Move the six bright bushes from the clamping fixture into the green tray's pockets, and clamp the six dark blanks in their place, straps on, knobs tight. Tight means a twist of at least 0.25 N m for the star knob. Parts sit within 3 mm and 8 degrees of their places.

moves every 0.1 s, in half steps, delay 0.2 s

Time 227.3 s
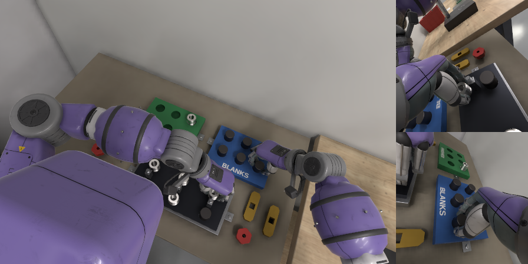C561 R558667316500600500439499579024t515526625i524566626m506565626r490540566e580616226 L522664294500600500403500525023t515474625i525436627m506435626r490460566e427611316

R500482500t501514496i499493498e501500502 L500478500t502486496m500506497e501482497
R500462500t501513497i499493498m499494498r500500497e498484501 L502454499r500500497e499482496
R496438495500496500500r500500497e497468497 L499428503502496499500m500505498r500500497e497462493
R488424485499492498500e498468494 L492418507500492500500e492454490
R468432468500488500500m500494498r500500497e503476480 L476434531500488500500r500500497e470466495
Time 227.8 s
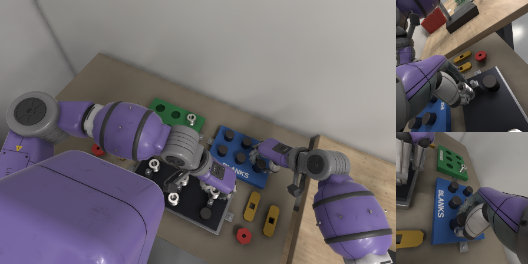C561 R558662316500600500439500579023t515527624i524565625m506565625r490540562e579615225 L522658294500600500403500525022t515473624i524437626m506436625r490460562e426609316

R447454448500484500500e508484467 L458466557500486500500e451492500
R434470442500484500500r500501497e509488464 L444490576500486500500r500499497e436506502
R426478443498484501500e506490467 L439502585500484500500
R418484451498484501500 L442508592500484500500
R413490459500482500500i499493498r500501499 L447510599500486500500r500499499
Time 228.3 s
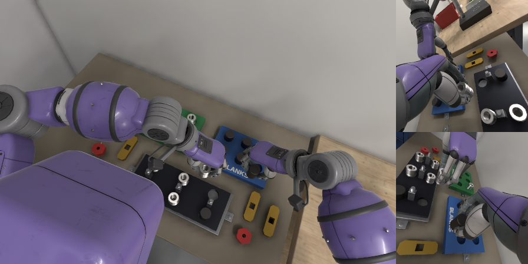C561 R546649305500600501429500571023t515527624i524565625m506564625r490541558e581609219 L513647307500600500401500513022t515473624i524436626m506436625r490459558e417603315

R416496469500482500500 L456516601501486502500
R422506473499484503500 L466522604501484502500
R448530482499488503500r500501499e498504512 L479532594500486500500t501487497r500499499e499518503
R472554490498490501500e501514508 L489542582500488500500
R490558496e501520508 L497550551501492502500
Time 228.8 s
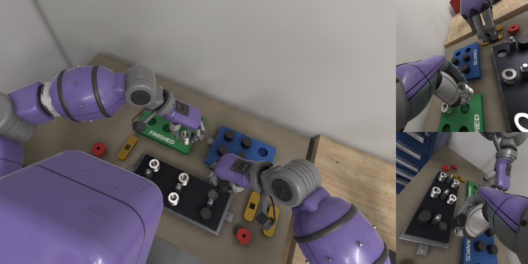C561 R525648295500600500420500559023t515527624i524565625m506564625r490542556e580607218 L501651334500600500400500499022t515473624i524436626m506436625r490458557e406610315

R499548498501498502500e501520504 L499552520
R501534497e502514499 L499540503502498499500
R499526498e503510497 L497530499
L499516498
R502504499
